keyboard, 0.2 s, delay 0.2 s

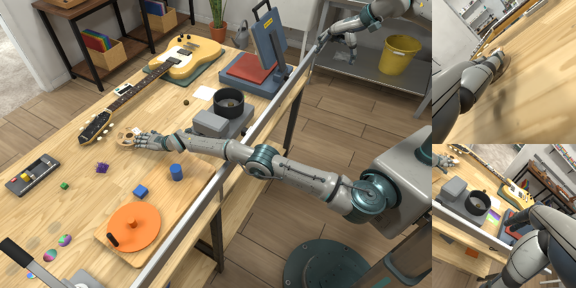R 358 504 807, 0 100 0, -78 0 63, 93, tips 15 -10 122, 24 103 119, 6 105 123, -8 32 79, -18 32 71. L -292 929 789, -22 96 18, 85 28 -44, 27, tips 55 -103 75, 27 -140 92, 4 -151 96, -17 -142 92, -40 -120 81. Camera 1782, -3 75 66, 100 4 0

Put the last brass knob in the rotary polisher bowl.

L> d6 r1 s4 x1
